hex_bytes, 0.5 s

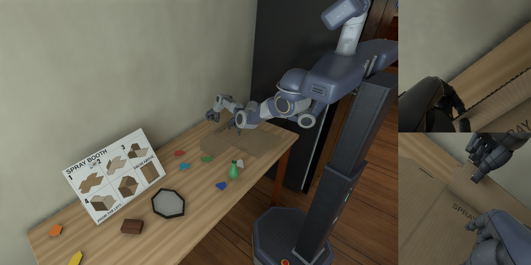R 186 904 1228, 2 100 -2, -68 3 73, 49, tips 26 8 127, 17 99 126, 6 44 74, -10 41 66, -22 39 59. L 50 874 1298, 9 99 -7, 71 -11 -70, 0, tips 18 -37 104, 20 -52 105, 6 -46 62, -10 -43 56, -22 -42 51. Base. Camera 946, -4 59 81, 100 7 0

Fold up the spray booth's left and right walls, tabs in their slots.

4788A07C2870886C0A72D79E7EA7E47EF79781380080080080080080080080080080480D842800800800FFF800800800800800800800800800800800800800800800800800800
